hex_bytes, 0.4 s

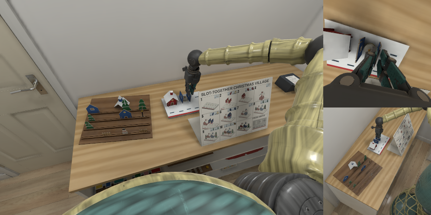R 179 654 719, 0 100 0, 96 0 27, 12. Base. Head -24 49. Camera 743, 0 75 66, 100 0 0

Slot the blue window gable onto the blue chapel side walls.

82861B55F8088184C9E48800800800800800
